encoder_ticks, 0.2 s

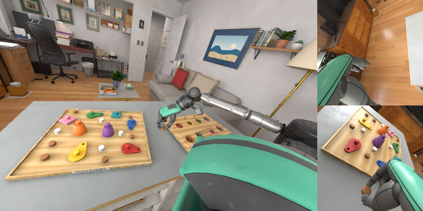R joints 95 125 -83 117 125 -63 -59, 341 -470 73, 2 -1 -100, 74 67 1, 9, tips 15 30 124, 15 61 125, 7 45 63, -10 42 56, -22 42 51. L joints 126 55 -53 109 89 -115 51, 447 220 385, 0 0 -100, -100 0 0, 96, tips 15 12 123, 21 -106 124, 4 -106 125, -13 -107 122, -28 -104 102. Torso joints 151. Base. Head -55 20. Camera 178 -76 415, 43 -77 -47, -79 -57 21
3128,3472,1104,3382,3475,1329,1380,9,15,30,124,15,61,125,7,45,63,-10,42,56,-22,42,51,3486,2672,1442,3285,3060,734,2627,96,15,12,123,21,-106,124,4,-106,125,-13,-107,122,-28,-104,102,151,0,0,2048,1420,2279

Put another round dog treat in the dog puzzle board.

3149,3517,1078,3318,3526,1207,1200,0,16,38,122,16,54,123,6,45,63,-10,42,56,-22,42,51,3486,2672,1442,3286,3060,734,2627,96,15,12,123,21,-106,124,4,-106,125,-13,-107,122,-28,-104,102,151,0,0,2048,1420,2279
